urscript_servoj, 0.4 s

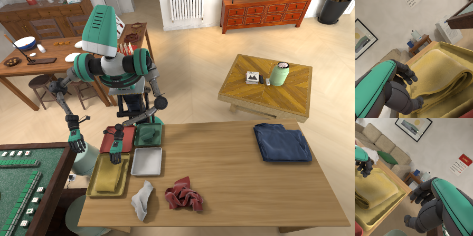R joints 16 67 -33 119 14 -26 51, 520 -216 143, 47 17 -86, 82 29 50, 34, tips 15 22 124, 21 72 125, 4 72 125, -12 72 122, -28 74 109. L joints 46 21 -73 90 -15 -60 78, 569 -15 52, 44 -4 -90, -89 8 -44, 36, tips 15 -23 124, 21 -74 125, 4 -75 125, -13 -72 121, -28 -74 109. Torso joints 288. Base. Camera 1057 504 1108, -61 -7 -79, 0 100 -9
servoj([0.2719, 1.1621, -0.5736, 2.0824, 0.2389, -0.4529, 0.8969]) # right
rq_move(164) # right
set_thumb([0.015, 0.022, 0.124]) # right
set_index([0.021, 0.072, 0.125]) # right
set_middle([0.004, 0.072, 0.125]) # right
set_ring([-0.012, 0.072, 0.122]) # right
set_little([-0.028, 0.074, 0.109]) # right
servoj([0.8097, 0.3681, -1.2819, 1.5705, -0.2663, -1.0503, 1.3654]) # left
rq_move(159) # left
set_thumb([0.015, -0.023, 0.124]) # left
set_index([0.021, -0.074, 0.125]) # left
set_middle([0.004, -0.075, 0.125]) # left
set_ring([-0.013, -0.072, 0.121]) # left
set_little([-0.028, -0.074, 0.109]) # left
set_torso([0.288])
set_base([0.000, 0.000, 0.0000])

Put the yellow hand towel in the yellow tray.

set_little([-0.027, 0.074, 0.109]) # right
servoj([0.8607, 0.3372, -1.2514, 1.5118, -0.0720, -1.0590, 1.2459]) # left
rq_move(160) # left
set_thumb([0.015, -0.022, 0.124]) # left
set_index([0.021, -0.073, 0.125]) # left
set_middle([0.004, -0.073, 0.125]) # left
set_ring([-0.013, -0.073, 0.121]) # left
set_little([-0.028, -0.075, 0.109]) # left
set_base([0.000, 0.000, 0.0001])
